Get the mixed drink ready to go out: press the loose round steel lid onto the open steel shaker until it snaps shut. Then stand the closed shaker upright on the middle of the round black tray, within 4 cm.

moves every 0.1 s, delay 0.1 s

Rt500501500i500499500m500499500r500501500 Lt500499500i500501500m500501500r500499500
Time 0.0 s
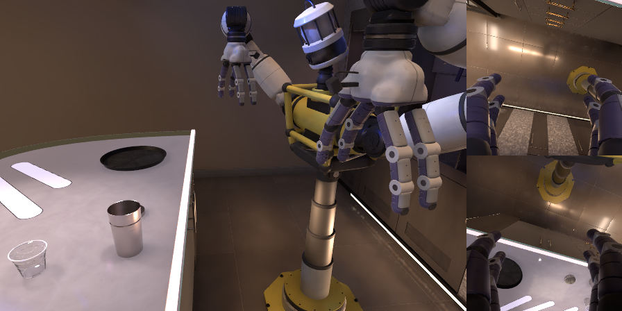C520 R504557603500600500541500409201t529383735i529616735m471616735r471384735e510491719 L569562392500600500471500596202t529617735i529383734m471383734r471617734e677520414

R499501499499501499500t500512500i500488500m500488500r500512500 L497503503500500503500t500488500i500512500m500512500r500488500e505500502
R498503498498501498500 L493507507501499506500t500488500i500512500m500512500r500488500e513501504
R496505497497502497500t500510499i500489499m500489499r500511499 L489512512502498511500t500490500i500511500m500511500r500489500e520514499
R493506496496504495500t500506499i500490499m500490499r500510499 L484517516502497516500t500494500i500511500m500511500r500489500
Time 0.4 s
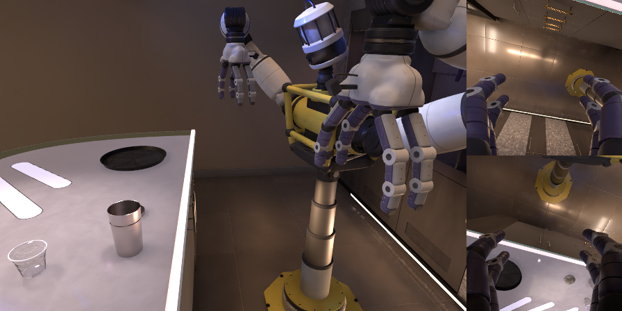C520 R503558602503600497539496408182t529396735i529603735m471603735r471397735e509492720 L565565395492600501469496595182t529604735i529396735m471396735r471604735e681522415

R492507494495504494500t500505500i500489500m500489500r500511500 L481519518503497517500t500495500i500511500m500511500r500489500
R492507494494504495500t500506500i500488500m500488500r500512500 L481517517504498516500t500495500i500511500m500511500r500489500
R492508495495504495500t500508500i500488500m500488500r500512500 L481515517505498515500t500493500i500511500m500511500r500489500e518543488
R494508496495504495500t500508500i500488500m500488500r500512500 L482515517505498515500t500492500i500511500m500511500r500489500e521529497
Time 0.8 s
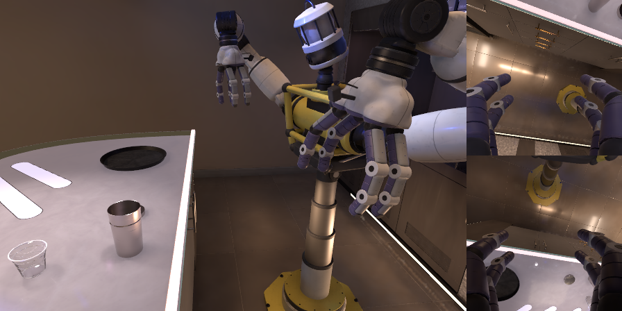C520 R500561599511599490532487406158t529405734i529588734m471588734r471411734e504498723 L556573403469595504467485593161t529596735i529410735m471410735r471590735e690540409

R493507494494504495500t500508500i500488500m500488500r500512500 L481515517505498515500t500492500i500511500m500511500r500489500e527516506
R491509494493505494500t500509500i500488500m500488500r500512500 L477517521506498517500t500492500i500511500m500511500r500489500e532508513
R489511493492505493500t500509500i500495500m500495500r500505500 L474519522507498519500t500491500i500512500m500512500r500489500e535501519
R488513492492506491500t500510500i500495500m500495500r500505500 L472521523509498521500t500491500i500505500m500505500r500495500e534502519
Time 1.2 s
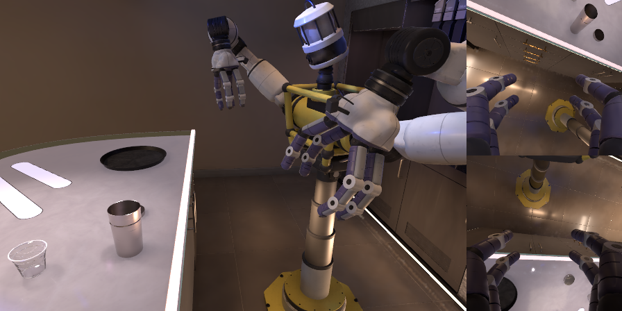C520 R497565596519596479524475406133t529416734i529575734m471575734r471425734e500504728 L545580411448585509468471590135t529585735i529424735m471424735r471576735e701542414

R487515490491507490500t500510500i500496500m500496500r500504500 L467523526512498523500t500490500i500505500m500505500r500495500e529518510
R484517488489509489500t500510500 L461526528515498524500t500490500e520530501
R484518488488509488500t500504500i500489500m500489500r500511500 L457527528518499523500t500500499i500505500m500505500r500495500e508538492
R483519489488509488500t500502500i500499500m500499500r500501500 L455525528520500521500t500492500i500518499m500518499r500482499
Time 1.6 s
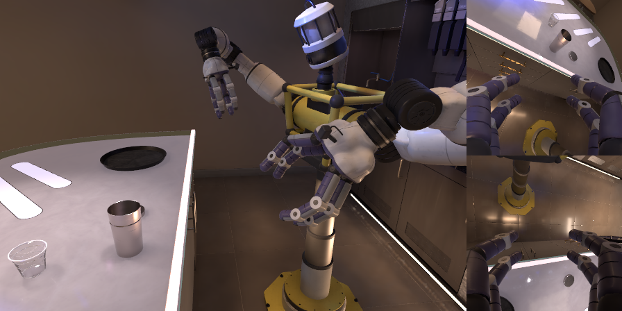C520 R491572590531588463507459409116t529428734i529570734m471570734r471430734e493516734 L528589424424561523479444580120t529575735i529429735m471429735r471571735e708552414

R483519488488510488500t500506500i500491500m500491500r500509500 L453524526521501517500t500498500i500504500m500504500r500496500
R484518487488510488500t500502500i500504500m500504500r500496500 L452523524521502513500t500487499i500511499m500511499r500489499
R484519488488510488500 L448521524522504507500t500500499i500490500m500490500r500510500
R485519489488510488500 L446517522521506502500t500502500
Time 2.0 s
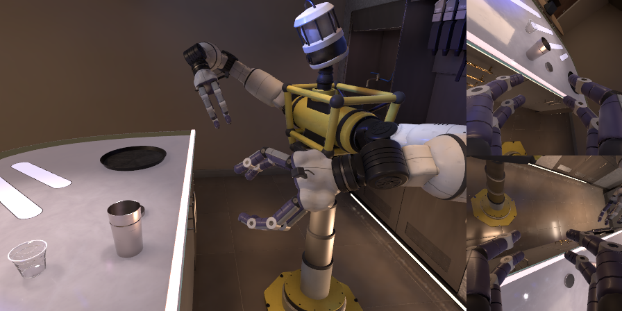C520 R485579584539574445486446417112t529430734i529569735m471569735r471432735e488530741 L506598435416536541494419558101t529566734i529439734m471439734r471561734e694570403

R486517490489510489500 L448512521517506497500
R487516490490510489500t500499500 L452508520513505493500i500496500m500496500
R488515490491510490500 L455506519509504489500
R488517490491511490500 L455506521506503487500
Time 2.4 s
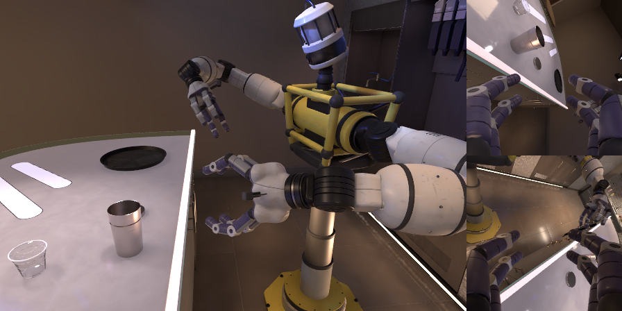C520 R479585578541559430465440428115t529429734i529570734m471570734r471430734e485542747 L485602445425534557489409540116t529571734i529429734m471430734r471571734e665587393

R487518489490511490500 L454506522503502485500e426527493
R487518489490512489500 L455505523500500484500e424516498
R486518489490513488500e500528514 L455505523497499483500e422506503
R486520488491514488500e502521512 L456507524495498482500e422498508
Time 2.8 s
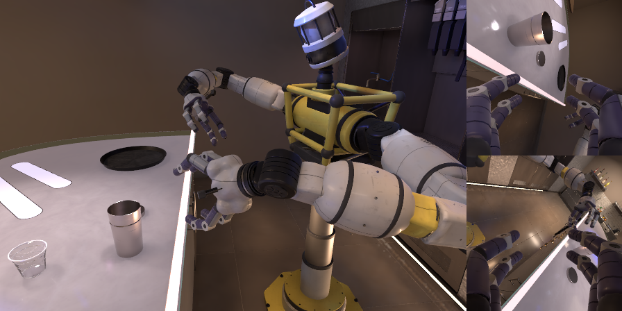C520 R473593572536543417444439444116t529429734i529571734m471571734r471430734e484553752 L466605455437550560468413538116t529571734i529429734m471429734r471571734e631596392

R486519488491515488500e502518511 L458506524494497483500
R488518487492515488500e501516509 L460504525493496485500
R487519488493515489500e500518507 L460505525492495485500
R487519487493516488500e499518505 L460506525491495486500
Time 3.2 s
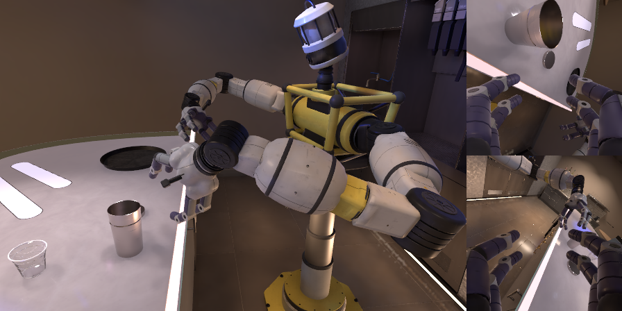C520 R466600565524529407423447464116t529429734i529571734m471571734r471429734e484560754 L448609466451568554446427542116t529571734i529429734m471429734r471571734e598592398

R487519488494516489500e498521504 L462507525490495487500
R489518487494516489500e496525501 L463506525490494487500
R488518487495516489500 L464508524490494487500
R488518486496516489500 L466510523489494488500
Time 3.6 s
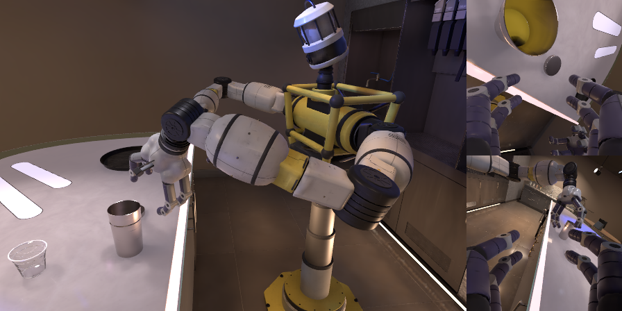C520 R460608559507519402409460486116t529429734i529571734m471571734r471429734e482569754 L433613476464583542429446546116t529571734i529429734m471429734r471571734e570582413

R488518486497516488500 L467511523488493488500
R488517487498516488500 L468510523487493488500
R488517487499516489500 L470510522487494488500
R489516486499516489500e494546489 L472509522487494489500e454470559
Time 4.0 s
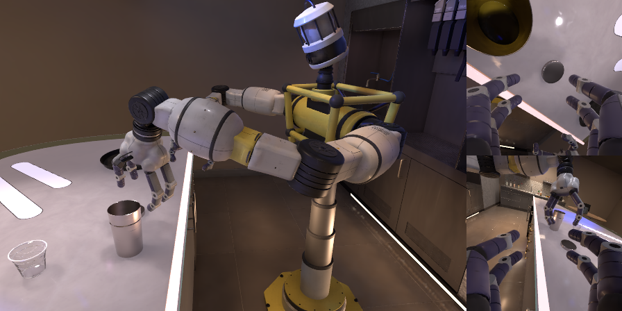C520 R453615553487518402403477509116t529429734i529571734m471571734r471429734e479582751 L420618485480594527417469546116t529571734i529429734m471429734r471571734e546572435

R490515486499515490500e494549486 L473509520486494490500e459468563
R491514488500514491500e494544484 L476506517487494492500e464475562
R491511487500513491500e494540481 L479505516488494493500e469479563
R492510489500511492500e495533482 L482505512489495495500
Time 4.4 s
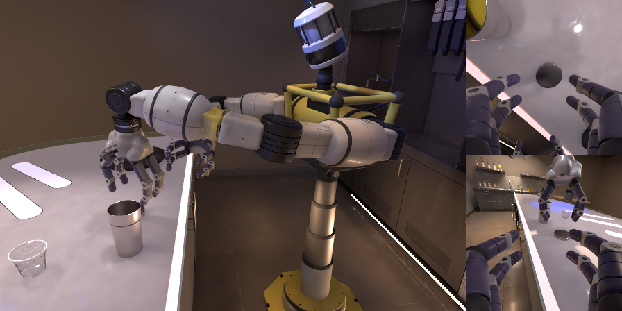C520 R447622547470522407404493529116t529429734i529571734m471571734r471429734e475598743 L410621493495599511410490542116t529571734i529429734m471429734r471571734e529561464

R493508491500509494500e496528482 L484503511490497496500
R496506493500506496500e498524486 L488502508492498497500
R498503495500504497500e500522490 L491501505494498499500
R499501497500503499500e500514493 L495500501
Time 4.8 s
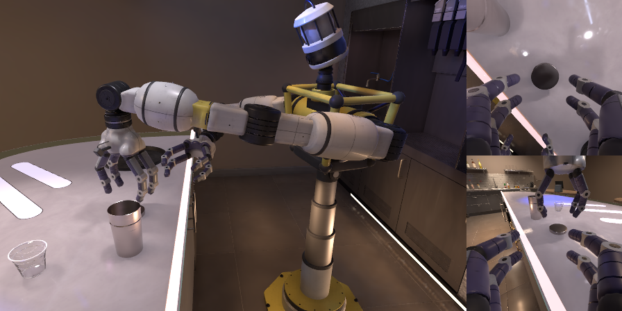C520 R445625545464526411407500538116t529429734i529571734m471571734r471429734e474607738 L405622497501600503408500539116t529571734i529429734m471429734r471571734e521560487

Re500507497 L498500500497499501500
hold
hold
hold
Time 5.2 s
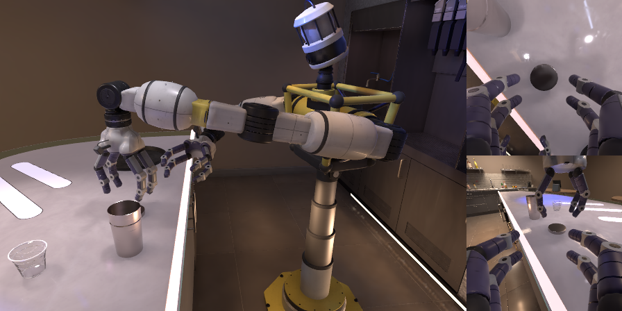C520 R444625545462526411408500539116t529429734i529571734m471571734r471429734e474608737 L405622497500600500408500539116t529571734i529429734m471429734r471571734e521559488

hold
hold
hold
L500501500t500495500i500505500m500505500r500495500
L500503500
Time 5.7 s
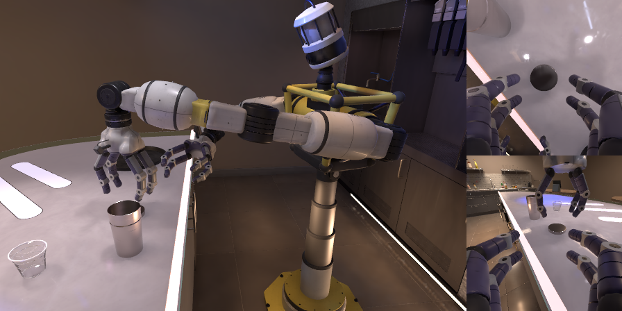C520 R445625544462526411408500539116t529429734i529571734m471571734r471429734e474609737 L405622496500600500408500539116t529571734i529429734m471429734r471571734e521559488

L500506499t500495500i500505500m500505500r500495500
L500508499t500495500i500505500m500505500r500495500
L500509500t500495500i500505500m500505500r500495500
L500511501t500494500i500509500m500509500r500491500
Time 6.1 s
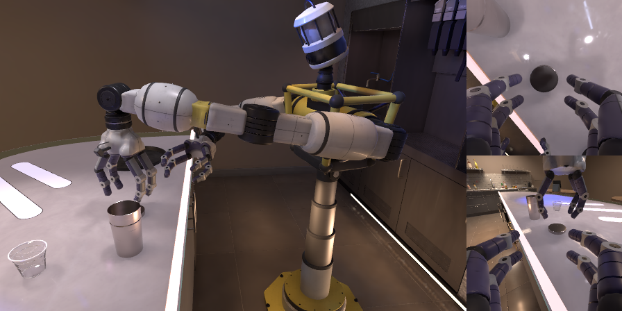C520 R445625544462526411408500539116t529429734i529571734m471571734r471429734e474609737 L405624496500600500408500539104t529565735i529435734m471435734r471565734e521560487

L500512500t500499500i500501500m500501500r500499500
L501512500i500499500m500499500r500501500
L500511500t500501500i500498500m500498500r500502500
L500511499
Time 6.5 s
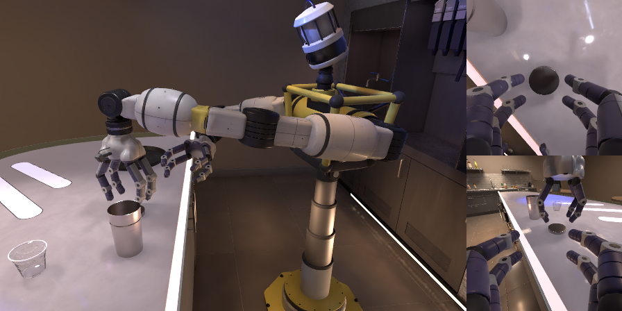C520 R445625544462526411408500539116t529429734i529571734m471571734r471429734e474609737 L405630496500600500408500539097t529561734i529439734m471439734r471561734e521563484

L500511500
L500512500
L500512500
L500512500
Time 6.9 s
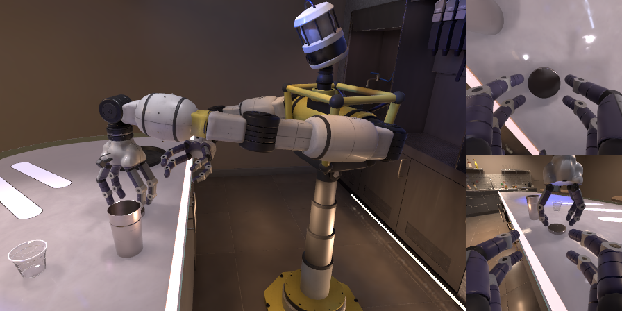C520 R445625544462526411408500539116t529429734i529571734m471571734r471429734e474609737 L405635496500600500408500539097t529561734i529439734m471439734r471561734e521566482

L500511500
L500511500
L500510500
L500509500
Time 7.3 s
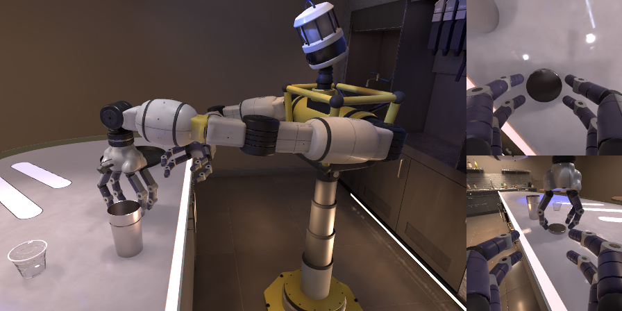C520 R445625544462526411408500539116t529429734i529571734m471571734r471429734e474609737 L405640496500600500408500539097t529561734i529439734m471439734r471561734e521568480

L500507500
L500506500
L500505500
L500503500
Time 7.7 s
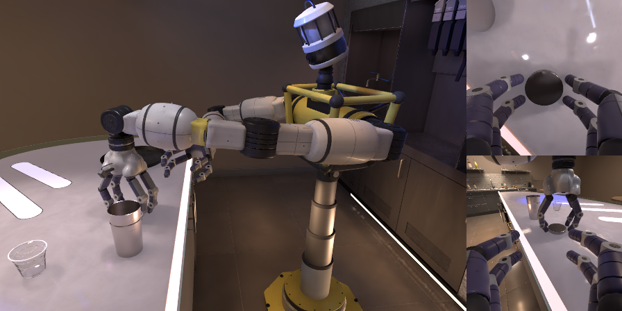C520 R445625544462526411408500539116t529429734i529571734m471571734r471429734e474609737 L405643496500600500408500539097t529561734i529439734m471439734r471561734e521570479

L500502500
hold
Lt500495500i500505500m500505500r500495500
hold
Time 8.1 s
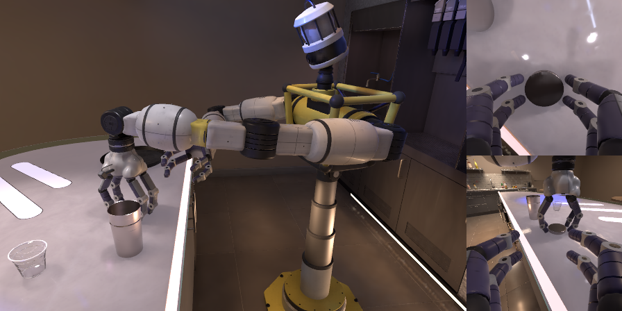C520 R445625544462526411408500539116t529429734i529571734m471571734r471429734e474609737 L405644496500600500408500539097t529561735i529439734m471439734r471561734e521570480

Lt500495500
Lt500495500i500505500m500505500r500495500
Lt500495500i500505500m500505500r500495500
Lt500495500i500505500m500505500r500495500
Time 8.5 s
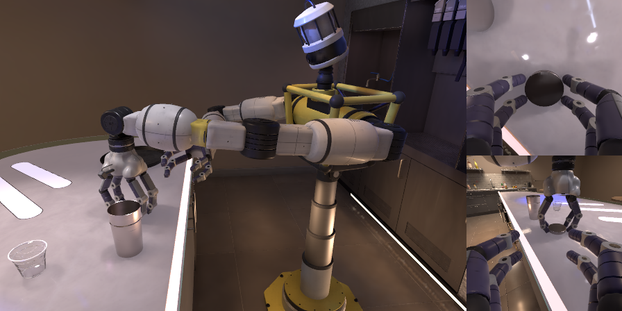C520 R445625544462526411408500539116t529429734i529571734m471571734r471429734e474609737 L405644496500600500408500539083t529553735i529445734m471445734r471555734e521570480

Lt500495500i500505500m500505500r500495500
Lt500501500i500505500m500499500r500495500
Lt500495499i500506499m500507499r500494499
Lt500485497i500520496m500521496r500480496
Lt500475494i500533492m500535492r500467492
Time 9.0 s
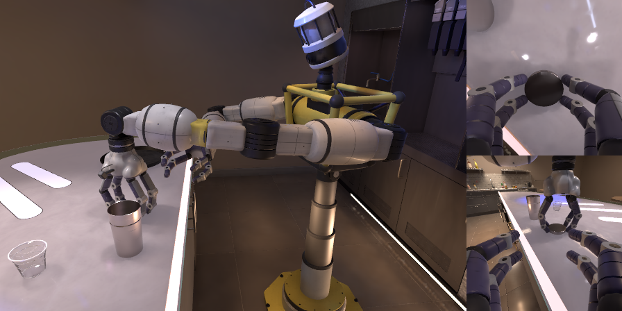C520 R445625544462526411408500539116t529429734i529571734m471571734r471429734e474609737 L405644496500600500408500539078t530551735i529448734m471446734r471552734e521570480

Lt500474493i500537490m500538490r500464490
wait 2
R499500498t500503500i500496500m500496500r500504500 L501495498
R499500495t500511499i500484499m500484499r500516499 L502488496
R499500491t500503500i500496500m500496500r500504500 L503477494
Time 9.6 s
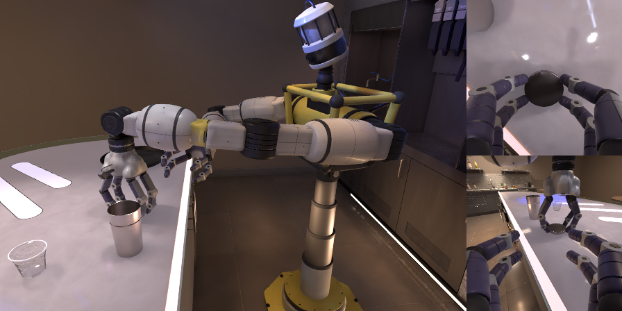C520 R444625544462526411408500539112t529431734i529568734m471568734r471432734e474609736 L405642496500600500408500539074t531549734i529449734m471448734r471550734e522569479

R498500488t500513499i500483498m500483498r500517498 L505468492
R496500482t500498501i500505501m500505501r500495501 L506458489
R495500474e491501473 L507451486
R494500465e489502465 L508448485
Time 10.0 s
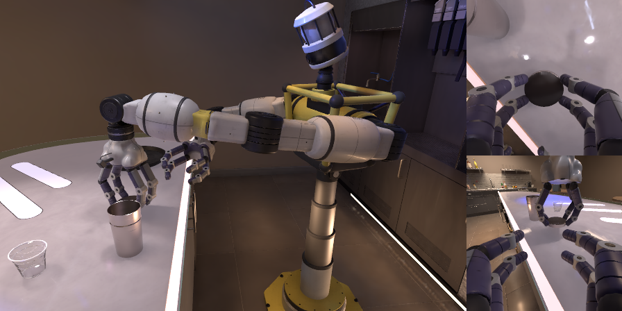C520 R443625539462526411408500539090t529441734i529556734m471556734r471444734e472610731 L407630493499600500408499539074t531549734i529449734m471448734r471550734e523563477

R493500458t500498500e488502458 L508449483
R492500453e489503452 L509454478
R491499449e491504449 L510460471
R492498447e493504447 L511469461
